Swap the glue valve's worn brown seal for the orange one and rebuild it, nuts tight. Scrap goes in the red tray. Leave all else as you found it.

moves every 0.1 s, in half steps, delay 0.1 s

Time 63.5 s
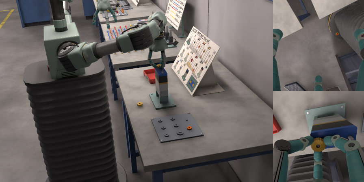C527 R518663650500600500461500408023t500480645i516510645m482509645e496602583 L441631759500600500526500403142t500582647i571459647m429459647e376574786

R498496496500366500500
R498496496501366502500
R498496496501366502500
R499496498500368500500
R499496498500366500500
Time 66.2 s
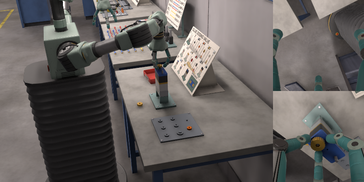C527 R518662650500600500537500407036t500474647i523513646m478513646e495599583 L441631759500600500526500403142t500582647i571459647m429459647e376574786

R498498496500638500500
R498498496500638500500
R498498496500638500500
R499498498500638500500
R499498498500638500500
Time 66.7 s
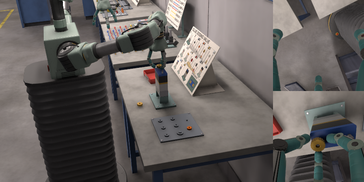C527 R518662650500600500439500421037t500473646i523513647m477513647e496602582 L441631759500600500526500403142t500582647i571459647m429459647e376574786

R499498498500638500500
R496498497500638500500
R497498499500638500500
R497498499500638500500
R499498498500638500500
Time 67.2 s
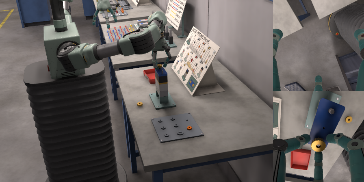C527 R518662650500600500401500512037t500473646i523513647m477513647e497606582 L441631759500600500526500403142t500582647i571459647m429459647e376574786

R499498498500638500500
R498498496500638500500
R497498499500638500500
R496498497500638500500
R497498499500638500500
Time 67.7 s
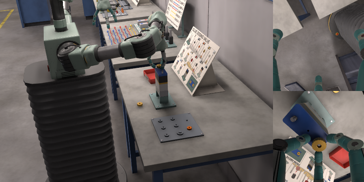C527 R518662650500600500461500592037t500473646i523513647m477513647e499611582 L441631759500600500526500403142t500582647i571459647m429459647e376574786

R499498498500630500500
R499498498500592500500
R498498496500548500500
hold
hold
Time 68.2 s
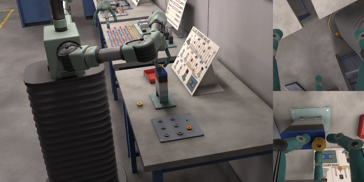C527 R518663650500600500540500592037t500473646i523513647m477513647e500615583 L442631759500600500526500403142t500582647i571459647m429459647e376574786

hold
Rt500504500i496498500m504498500
R497498499500498500500t500505500i495497500
R497498499500492500500i495497500m504497500
R497498499500486500500t500501500i498499499m501499499
R499498498500470500500t500504498i493496496m507496497
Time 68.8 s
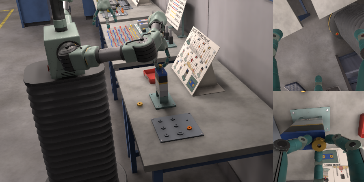C527 R518663650500600500540500592029t500477646i520511647m480511647e500615583 L441631759500600500526500403142t500582647i571459647m429459647e376574786

R499498498500452500500t500510495i485491492m514492493
R498496496500420500500i486492493
R498496496500394500500t500510496i485491492m514493493
R498496496500374500500t500510496i485490492m515493493
R498496496500368500500t500511495i484489490m517493491
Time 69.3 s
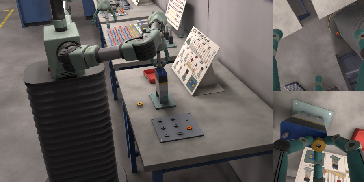C527 R518663650500600499497501600025t500480645i517511646m482509646e499613583 L442631759500600500526500403142t500582647i571459647m429459647e376574786

R498494496501366502500t500513494i482487489m519492490
R498494496501366502500t500514493i480486487m522491488
R498496496500368500500t500515493i479486487m523490487
R498494496502368499500
R498494496502366499500i479485487
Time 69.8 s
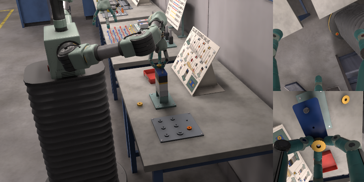C527 R518663650500600500414500552024t500480645i517511645m482509645e498608582 L442631759500600500526500403142t500582647i571459647m429459647e376574786

R498494496500366500500i480485487
R499496498500366500500
R499496498500366500500
R498496496500366500500
R498494496500366500500m524491487
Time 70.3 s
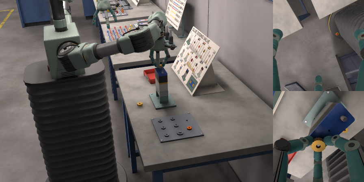C527 R518663650500600500410500456023t500480645i516511645m482509645e497604582 L441631759500600500526500403142t500582647i571459647m429459647e376574786

R498494496500366500500
R498496496500366500500
R498496496502366499500
R498496496502366499500
R498496496500368500500
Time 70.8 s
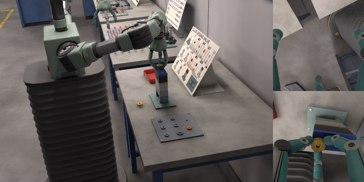C527 R518663650500600500490500401023t500480645i517510645m482509645e496600583 L442631759500600500526500403142t500582647i571459647m429459647e376574786

R499496498500368500500
R499496498500366500500
R499496498500366500500
R498496496500366500500
R498496496500366500500
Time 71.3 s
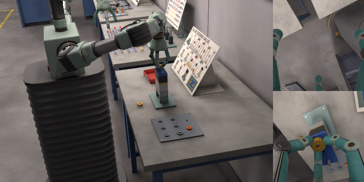C527 R518663650500600500578500438023t500480645i517510645m483509645e495598583 L441631759500600500526500403142t500582647i571459647m429459647e376574786

R498496496500366500500
R498496496500374500500
R498496496500410500500
hold
Rt500510496i485490492m516495492
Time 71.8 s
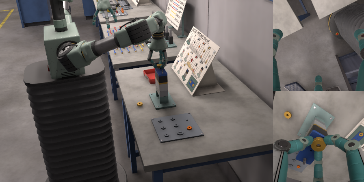C527 R518662650500600500596500527023t500480645i517510646m483509645e494596584 L441631759500600500526500403142t500582647i571459647m429459647e376574786

Rt500512495i483489491m518493491
Rt500510496i485490492m515495492
Rt500508496i488493494m512496494
R496496497500506500500t500503499i496497498m504498498
R498496496500518500500t500499500i501500500m499500500
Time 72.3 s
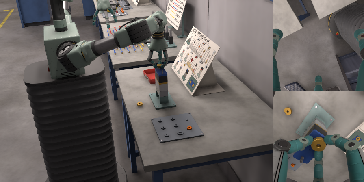C527 R518662650500600500595500532024t500479646i518510646m483510645e494596584 L441631759500600500526500403142t500582647i571459647m429459647e376574786

R498496496500556500500t500498500i501501500m498501500
R499498498500596500500t500497500i502501500m498501500
R497498499500626500500t500497500m498501500
R497498499500636500500t500498500
R499498498500638500500i502502500m497502500
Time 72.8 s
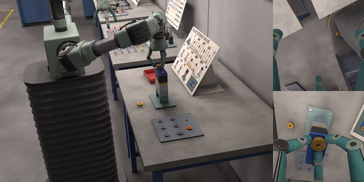C527 R518662650499600500597501475031t500475646i521511646m480511646e495596584 L441631759500600500526500403142t500582647i571459647m429459647e376574786

R498498496500638500500t500499500i502502500
R498498496500638500500t500498501m497502501
R496496497499638498500
R497498499499638498500
R497498499499638498500
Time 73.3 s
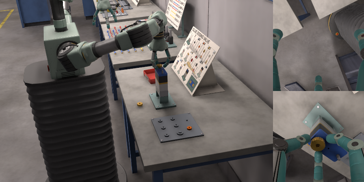C527 R518662650500600500527500404037t500473647i523513647m477513647e495599583 L441631759500600500526500403142t500582647i571459647m429459647e376574786

R499498498500638500500
R498498496500638500500
R498498496500638500500
R498498496500638500500
R497498499500638500500
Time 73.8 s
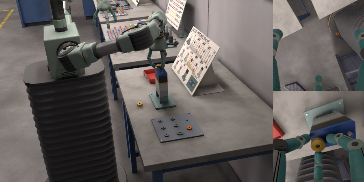C527 R518662650500600500431500428037t500473647i523513647m477513647e496602583 L441631759500600500526500403142t500582647i571459647m429459647e376574786

R499498498499638498500
R497498499500638500500
R499498498500638500500
R497496499500638500500
R499498498500638500500
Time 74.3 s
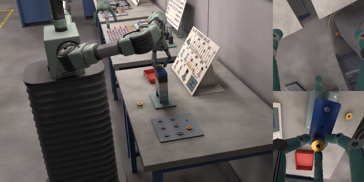C527 R518662650500600500403500523037t500473647i523513647m477513647e497606582 L441631759500600500526500403142t500582647i571459647m429459647e376574786

R496498497500638500500
R498498496500638500500
R498498496500638500500
R499498498500638500500
R497498499500638500500
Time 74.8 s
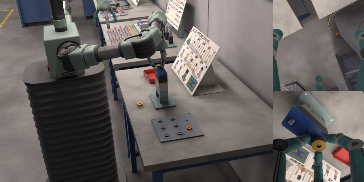C527 R518662650500600500470500596037t500473647i523513647m477513647e498610582 L441631759500600500526500403142t500582647i571459647m429459647e376574786

R497498499500630500500
R497498499500592500500
R499498498500548500500
hold
hold
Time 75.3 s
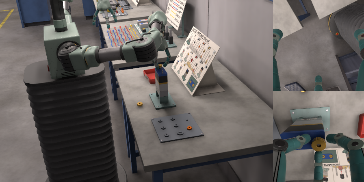C527 R518662650500600500541500591037t500473647i523513647m477513647e499615583 L441631759500600500526500403142t500582647i571459647m429459647e376574786

hold
Rt500505500i496498500m504497500
R496498497500498500500
R496498497500492500500t500506500i496498500m505497500
R498498496500484500500t500503499i497498499m503499499
R499498498500470500500t500509496i490494495m511494495
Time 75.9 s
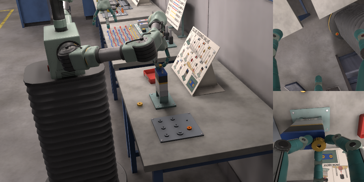C527 R518662650500600500539500592028t500479647i519511647m481511647e499615583 L441631759500600500526500403142t500582647i571459647m429459647e376574786

R499498498500452500500t500515493i481489490m519490490
R499496498500422500500t500518491i477486486m523487486
R499496498500394500500
R499496498500374500500
R496496497502368499500
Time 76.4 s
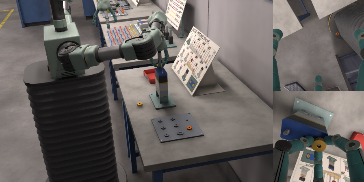C527 R518662650499600500488500599023t500481646i518511646m483509646e499612583 L442631759500600500526500403142t500582647i571459647m429459647e376574786

R496496497502366499500
R498496496502366499500
R498496496500366500500
R498496496500366500500
R498496496500368500500
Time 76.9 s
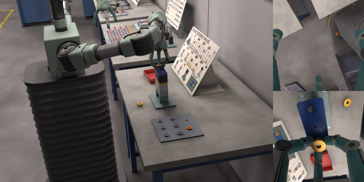C527 R518662650500600500410500543023t500481646i517511645m482509646e498607582 L441631759500600500526500403142t500582647i571459647m429459647e376574786

R498496496500366500500
R498496496500366500500
R498496496500366500500
R498496496500368500500
R498496496502368499500
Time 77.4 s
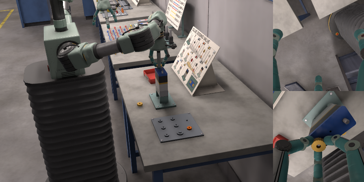C527 R518662650500600500415500447023t500481646i517510645m482509646e497603583 L441631759500600500526500403142t500582647i571459647m429459647e376574786

R498496496502366499500
R498496496500366500500
R498496496500366500500i479486487m523490487
R498496496500366500500
R500496496500366500500
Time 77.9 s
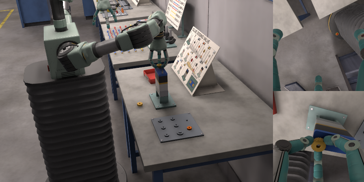C527 R518662650500600500499500400023t500481646i517510646m483509646e496600583 L441631759500600500526500403142t500582647i571459647m429459647e376574786

R500496496500366500500
R500496496500366500500
R500496496500366500500
R498496496500366500500
R499496498500366500500m520488487
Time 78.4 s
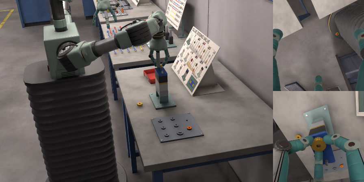C527 R518662650500600500584500446023t500481646i518509646m484510645e495597583 L441631759500600500526500403142t500582647i571459647m429459647e376574786

R499498498500366500500i476489486
R499496498500374500500
R499496498500412500500
R499492498500454500500
R499488498m520487488
